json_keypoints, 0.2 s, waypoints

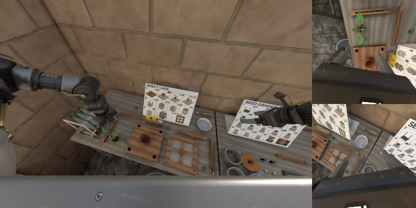R 406 -493 358, 45 21 -87, 42 -91 0, 100. L 420 272 253, 0 0 -100, 84 -54 0, 76. Base. Head 0 52. Camera 125 1 829, 62 0 -79, 0 -100 0
{"right": {"points": [352.0, -519.0, 461.8, 380.6, -438.9, 358.0, 431.6, -547.6, 357.7]}, "left": {"points": [419.7, 271.9, 373.2, 459.8, 245.9, 253.1, 379.3, 298.1, 253.3]}, "base": [0.0, 0.0, 0.000], "head": [0.001, 0.906]}

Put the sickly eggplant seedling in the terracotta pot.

{"right": {"points": [352.0, -519.6, 461.4, 380.6, -439.6, 357.6, 431.6, -548.3, 357.3]}, "left": {"points": [416.0, 303.2, 326.7, 459.7, 282.6, 206.8, 372.9, 323.5, 206.6]}}
